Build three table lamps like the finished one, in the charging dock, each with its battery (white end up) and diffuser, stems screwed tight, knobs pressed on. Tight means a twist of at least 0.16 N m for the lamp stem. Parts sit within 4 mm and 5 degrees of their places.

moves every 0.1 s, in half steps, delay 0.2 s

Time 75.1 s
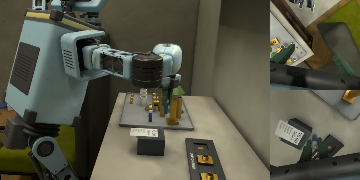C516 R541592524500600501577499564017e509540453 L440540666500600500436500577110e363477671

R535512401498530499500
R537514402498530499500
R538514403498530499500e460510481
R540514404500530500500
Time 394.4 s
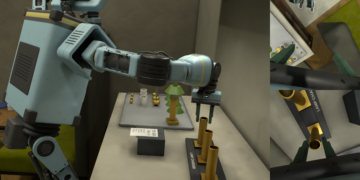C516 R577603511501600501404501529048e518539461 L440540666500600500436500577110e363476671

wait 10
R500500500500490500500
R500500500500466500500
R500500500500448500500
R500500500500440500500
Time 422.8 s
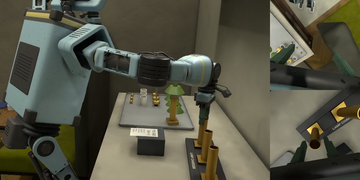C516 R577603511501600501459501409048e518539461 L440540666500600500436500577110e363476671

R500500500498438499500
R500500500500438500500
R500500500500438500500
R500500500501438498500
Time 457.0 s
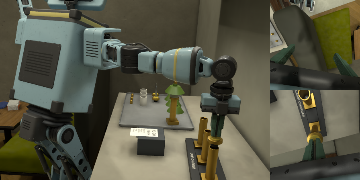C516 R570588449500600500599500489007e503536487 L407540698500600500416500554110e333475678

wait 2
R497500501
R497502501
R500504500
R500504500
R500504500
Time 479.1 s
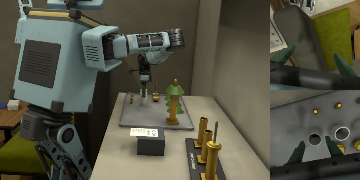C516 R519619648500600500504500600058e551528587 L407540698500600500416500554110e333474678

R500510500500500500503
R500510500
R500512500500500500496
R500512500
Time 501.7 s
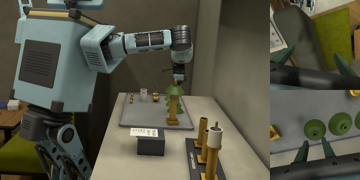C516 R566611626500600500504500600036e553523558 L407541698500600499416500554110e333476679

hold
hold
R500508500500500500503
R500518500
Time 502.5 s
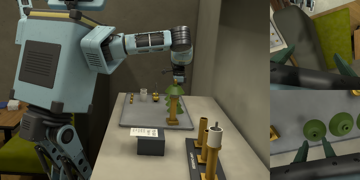C516 R566615626500600500503500600035e553526558 L407540698500600500416500554110e333476679

R500526500e502524501
R499516502
R500510500
hold
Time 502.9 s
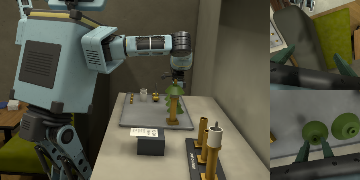C516 R566621626500600500504500600032e554531558 L407540698500600500416500554110e333475678

hold
hold
hold
R500504500e500510496
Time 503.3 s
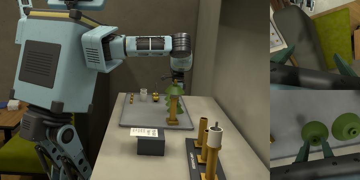C516 R566622626500600500504500600032e554531559 L407540698500600500416500554110e333475678

R500506500
R501508498
R501508498e502512496
R501506498
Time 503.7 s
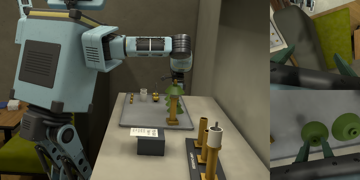C516 R566623626500600500504500600032e554532558 L407540698500600500416500554110e333475678

R501506498e500514496
R501502503
R500510500
R500510500e500512500
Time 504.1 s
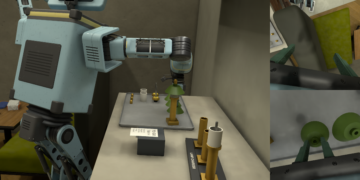C516 R566624626500600500504500600032e554535558 L407540698500600500416500554110e333475678

R500506500
hold
hold
R499500502
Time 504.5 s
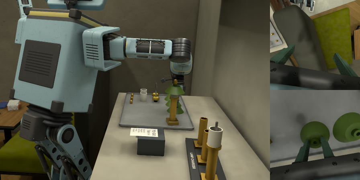C516 R566626626500600500504500600032e554536558 L407540698500600500416500554110e333475678

hold
R500500500500500500494
hold
R500500500500500500494
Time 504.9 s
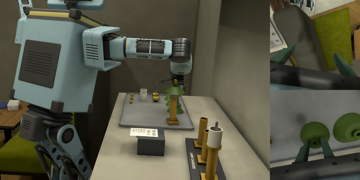C516 R566626626500600500504500600026e554536558 L407540698500600500416500554110e333475678

hold
R500500500500500500494
hold
R500500500500500500494
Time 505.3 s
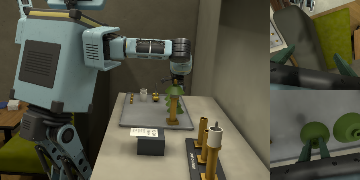C516 R566626626500600500504500600021e554536558 L407540698500600500416500554110e333475678

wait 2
R500486500500502500500
R500470500500506500500
R500454500500510500500
R503442499500514500500
R503426499500516500500
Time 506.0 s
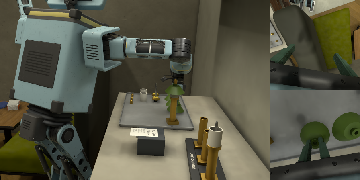C516 R566622626500600500507500600021e554535556 L407540698500600500416500554110e333475678

R504414495499518502500
R514406484499522502500
R527406475500522500500e493478468
R543418460500522500500
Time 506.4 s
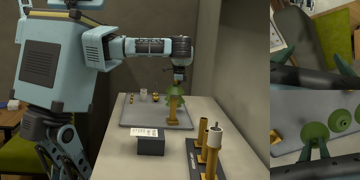C516 R567605625500600500519500598021e553531550 L407540698500600500416500554110e333475678

R555426448500522500500
R561438440498522499500
R562444434498524499500
R552452425500524500500
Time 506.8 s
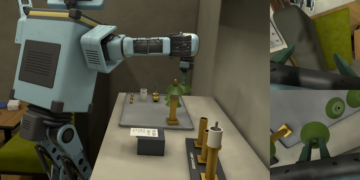C516 R577587616500600501535499594021e551529542 L407540698500600500416500554110e333475678

R541460416500522500500
R530466406498522499500
R519470401498522499500
R510474397500522500500
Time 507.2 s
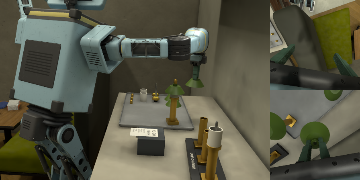C516 R587577599500600501551500586021e547532531 L407540698500600500416500554110e333475678

R502478395500522500500
R498482395497524501500e466544449
R494484398497524501500
R494486400499522502500e465530453
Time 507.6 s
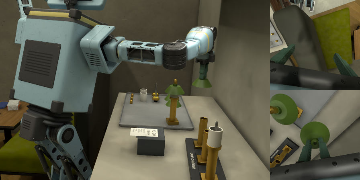C516 R589572576500600501565499576021e540540518 L407540698500600500416500554110e333475678

R494484400500522500500e461510451
R493488395498522499500e456500448 Le503492497
R491488396500522500500e454492452
R492488395499522502500e450484450
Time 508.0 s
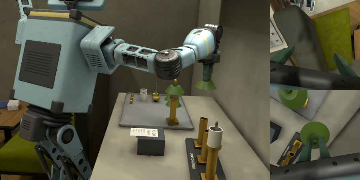C516 R588569554500600501577500564021e532544508 L407540698500600500416500554110e333474678

R492486395500524500500e450474455 Le497500501
R490490398498524499500e448464456
R485496398497522501500e446460460
R485488398501522498500e443450462
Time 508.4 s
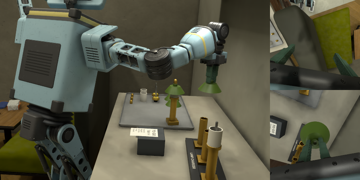C516 R586567531499600500587500549021e521539498 L407540698500600500416500554110e334475679

R484494396500522500500e442444469
R482496397500522500500e447440477
R479494398500522500500e448436483
R475498398498522499500e456452486
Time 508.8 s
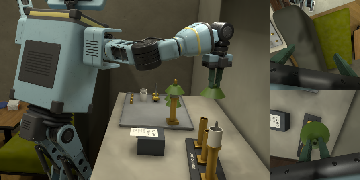C516 R583565509499600500594500534021e509527491 L407540698500600500416500554110e333475678

R473500393498524499500
R473500393500524500500
R476500394500522500500
R479500398500522500500
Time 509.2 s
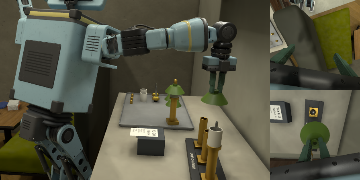C516 R578565486500600500598500518021e501521488 L407540698500600500416500554110e333475678

R479500402498522499500
R481498412498520499500
R484496424498516499500
R487500437499514502500
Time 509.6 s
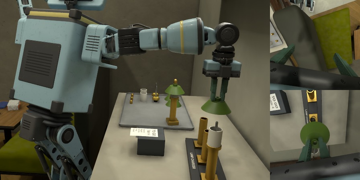C516 R573565465500600501600500501021e501520488 L407540698500600500416500554110e333475678

R490502447499512502500
R492502461498508499500
R493500472498506499500
R495500487
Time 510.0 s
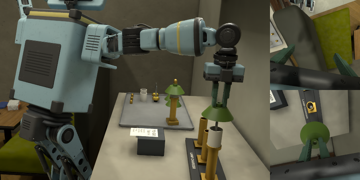C516 R571565451500600501600500491021e505521490 L407540698500600500416500554110e333475678

hold
hold
hold
R502504501
